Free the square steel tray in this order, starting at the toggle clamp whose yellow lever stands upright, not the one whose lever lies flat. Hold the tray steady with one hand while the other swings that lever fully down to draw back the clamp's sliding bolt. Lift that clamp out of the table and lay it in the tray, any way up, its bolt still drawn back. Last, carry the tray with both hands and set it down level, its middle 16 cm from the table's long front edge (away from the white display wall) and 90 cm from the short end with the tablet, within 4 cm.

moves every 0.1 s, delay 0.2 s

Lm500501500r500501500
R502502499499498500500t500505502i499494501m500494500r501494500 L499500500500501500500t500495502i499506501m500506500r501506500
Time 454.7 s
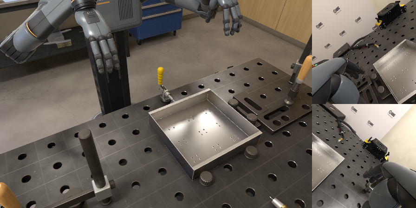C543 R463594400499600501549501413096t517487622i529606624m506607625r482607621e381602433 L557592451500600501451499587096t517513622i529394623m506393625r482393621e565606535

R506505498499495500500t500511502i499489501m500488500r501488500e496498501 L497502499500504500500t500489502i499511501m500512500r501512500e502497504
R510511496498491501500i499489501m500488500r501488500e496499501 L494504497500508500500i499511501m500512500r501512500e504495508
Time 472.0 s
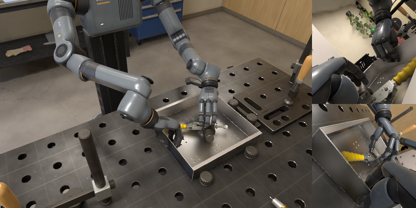C543 R511667375515595473587500549000t517540623i524553625m506554625r487554621e422614436 L544663399494580440517560578047t517485623i526426625m506416624r485425621e533647533

L501488513506501500500m500507500
L501477511509505499500m500507499
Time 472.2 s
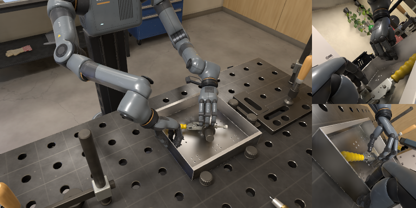C543 R511667375515595473587500549000t517540623i524553625m506554625r487554621e422614436 L545663400495581442517558580044t517483623i526426625m506419625r485425621e533647533

L502469508512509497500m500503500
L508472506511511494500
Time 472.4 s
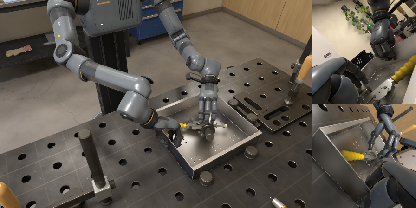C543 R511667375515595473587500549000t517540623i524553625m506554624r487554621e422614436 L545661403494584446518554582040t517481623i526426625m506423625r485425621e534647534

L514481506509512491500
L520487507507513490500e519478490
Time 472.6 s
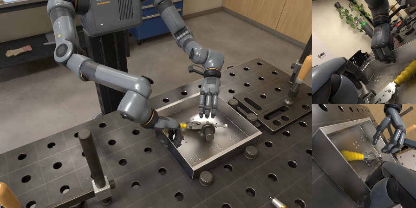C543 R511667375515595473587500549000t517540623i524553625m506554624r487554621e422614436 L546654406493589455527545585038t517481623i526426625m506426624r485425621e542640532

L523491508506513488500e516479492
L524492508505513487500
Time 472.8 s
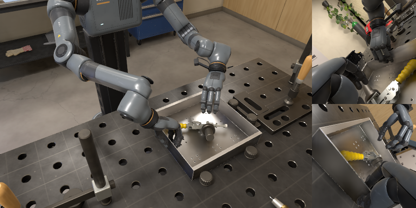C543 R511667375515595473587500549000t517540623i524553625m506554624r487554621e422614436 L548651407495592460535539585038t517481623i526426625m506426625r485425621e545637531

L524493508505513487500
L523494508505513488500
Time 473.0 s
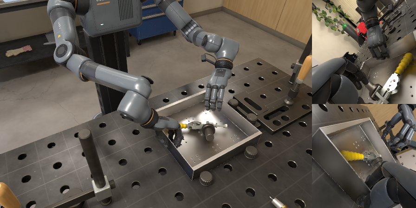C543 R511667375515595473587500549000t517540623i524553625m506554624r487554621e422614436 L554649409500593464546532583038t517481623i526426625m506426625r485425621e548633529

L523494508505513488500
L522498506505514489500
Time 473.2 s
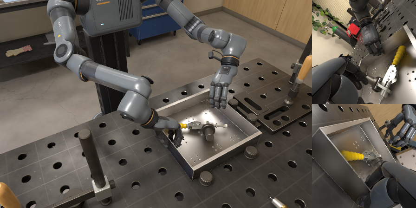C543 R511667375515595473587500549000t517540623i524553625m506554624r487554621e422614436 L561648411507594468559522577038t517481623i526426625m506426625r485425621e552626526

L519503503504515491500
L517508501504515493500
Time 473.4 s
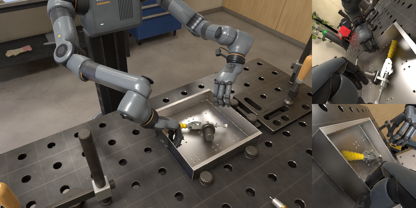C543 R511667375515595473587500549000t517540623i524553625m506554624r487554621e422614436 L565647412511595470566516573038t517481623i526426625m506426625r485425621e553623525

L515510500504515494500
L511508500503513495500
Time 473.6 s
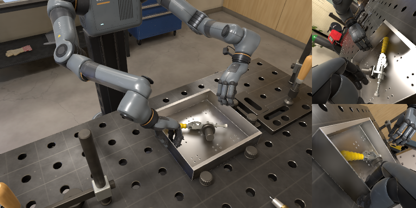C543 R511667375515595473587500549000t517540623i524553625m506554624r487554621e422614436 L569648413514595471575509565038t517481623i526426625m506426625r485425621e554619522

L507505500502509497500
L503503500502504499500
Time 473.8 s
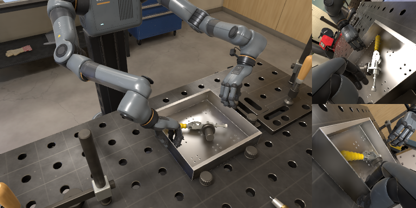C543 R511667375515595473587500549000t517540623i524553625m506554624r487554621e422614436 L573650413515595472582504557038t517481623i526426625m506426625r485425621e554615518

L501500500501501499500
hold
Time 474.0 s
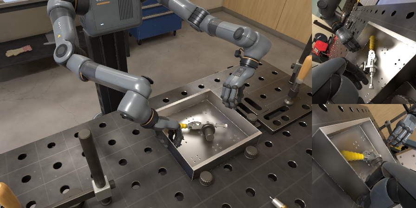C543 R511667375515595473587500549000t517540623i524553625m506554624r487554621e422614436 L574651413515595472586501550038t517481623i526426625m506426625r485425621e553613515

hold
L499506500t500498500i500505499m500503500r500503500
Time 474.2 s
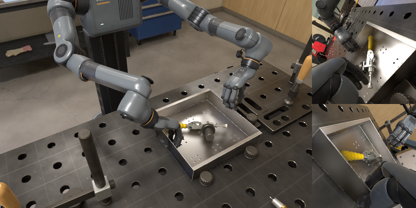C543 R511667375515595473587500549000t517540623i524553625m506554624r487554621e422614436 L575652413515595473587500549038t517481623i526426625m506426625r485425621e553612514

L499512500t500496500i499507499m500505500r500506500
L499518499m500505500
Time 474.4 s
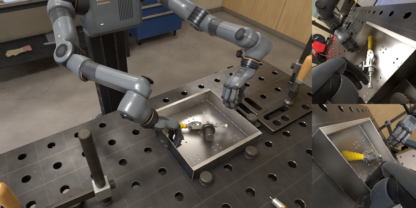C543 R511667375515595473587500549000t517540623i524553625m506554624r487554621e422614436 L575651413516595473587500549038t517481623i526426625m506426625r485425621e553612514

L499520499t500496500i500504500m500505500r501506500
L499519500t500497500i500504500m500505500r501506500
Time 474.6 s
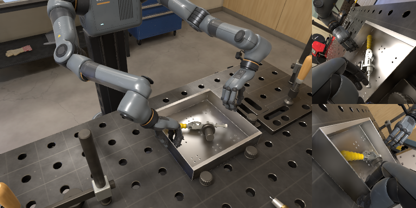C543 R511667375515595473587500549000t517540623i524553625m506554624r487554621e422614436 L575654413516595473587500549033t517479623i526430625m506429625r485428621e552613514

L499516500t500497500m500505500r501506500
L499513499t500497500i500504500m500505500r501506500
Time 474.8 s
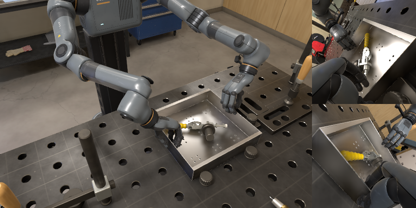C543 R511667375515595473587500549000t517540623i524553625m506554624r487554621e422614436 L575659413516595473587500549028t517477623i525433624m506432625r485431621e551614513

L499510500t500496500i500504500m500505500r501506500
L499505500t500496500i500504500m500505500r501506500
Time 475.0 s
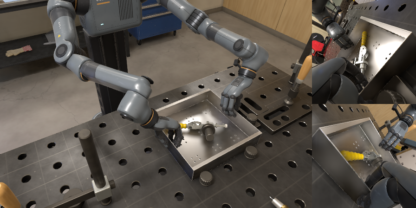C543 R511667375515595473587500549000t517540623i524553625m506554624r487554621e422614436 L575663413515595473587500549023t517475623i525435624m506436625r486436621e550615513

Lt500496500i500504500m500505500r501506500
Lt499496500i500504500m500505500r501506499
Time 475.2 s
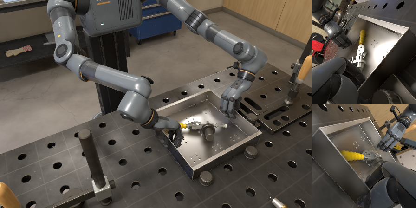C543 R511667375515595473587500549000t517540623i524553625m506554624r487554621e422614436 L575665413515595473587500549020t517474623i525437624m506438625r486439621e550615513

Lt499496500i500504500m500505500r501506499
Lt500496500i500504500m500505500r500502500
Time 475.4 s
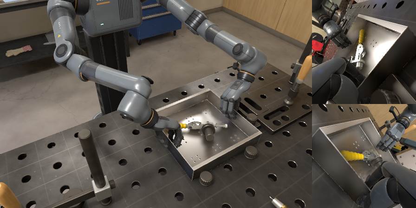C543 R511667375515595473587500549000t517540623i524553625m506554624r487554621e422614436 L575665413516595473587500549013t517471623i525440624m506441625r487443621e550616513

Lt500496500i500504500m500505500
Lt500496500i500505500m500501499r500500499
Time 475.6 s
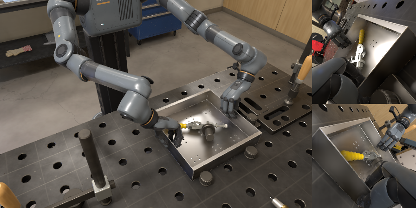C543 R511667375515595473587500549000t517540623i524553625m506554624r487554621e422614436 L574665412516595473587500549010t517469623i525442624m506444625r487445621e550616513

Lt500496500i500505500m500500499r500500499
R499499499 Lt500495500
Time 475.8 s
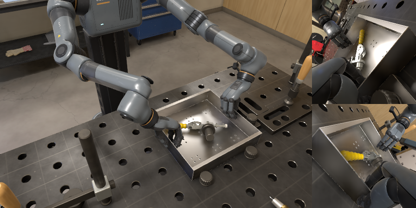C543 R511667375515595473587500549000t517540623i524553625m506554624r487554621e422614436 L574665412516595473587500549005t517467623i524444625m506446625r487445622e550616513

Lt500495500i500500499
Lt500499500i500501499
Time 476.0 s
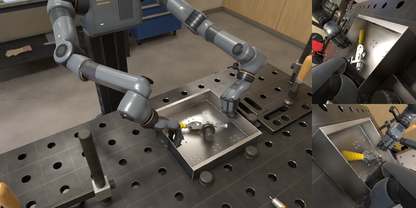C543 R511667375515595473587500549000t517540623i524553625m506554624r487554621e422614436 L574665412516595473587500549002t517464623i524446625m506445625r487445621e550616513

Lt502487495i499511496m500505498r500502499
Lt504475488i498519492m500509496r500504498
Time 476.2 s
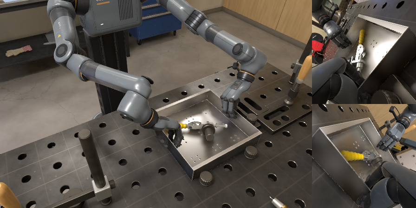C543 R511667375515595473587500549000t517540623i524553625m506554624r487554621e422614436 L574665412516595473587500549001t517462624i524445625m506445625r487445621e550616513

Lt505466481i498525488m500512494r500505498
hold
